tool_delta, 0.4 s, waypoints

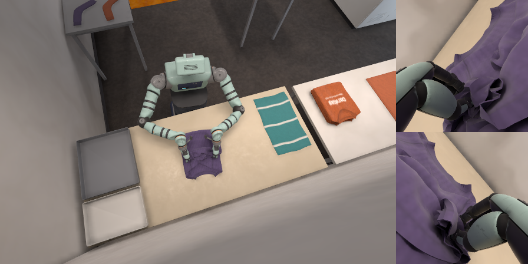R -42 1405 299, 4 99 -12, 29 -13 -95, 0, tips 15 37 103, 18 50 106, 2 48 106. L 163 1405 329, 1 99 -13, -9 13 99, 0, tips 15 -37 102, 19 -51 106, 4 -48 105. Base. Camera 1430, 2 94 34, 100 -3 0

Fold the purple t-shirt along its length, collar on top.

R497521504499500500501t503528483i497474487m502487494 L498480504501500500500t502472483i497523488m499510495 B500500500
